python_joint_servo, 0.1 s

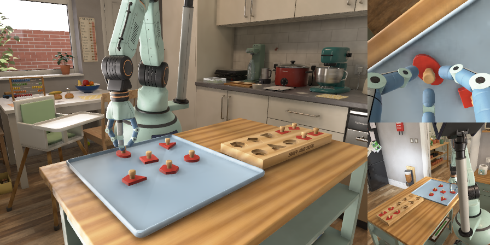R joints 49 19 125 11 32 -87, 244 -293 925, 0 0 -100, 87 49 0, 33, tips 0 -24 147, 21 12 147, -21 12 147. Torso joints 280. Base. Camera 1022 -637 1224, -76 59 -26, 61 79 0
arm.servo_j([0.847, 0.327, 2.181, 0.191, 0.557, -1.515])
arm.gripper.move(0.033)
arm.move_thumb(0.000, -0.024, 0.147)
arm.move_index(0.021, 0.012, 0.147)
arm.move_middle(-0.021, 0.012, 0.147)
torso.move(0.280)
base.move(0.000, 0.000, 0.000)

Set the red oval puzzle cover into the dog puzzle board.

arm.servo_j([0.846, 0.345, 2.192, 0.201, 0.528, -1.524])
arm.move_middle(-0.022, 0.012, 0.147)
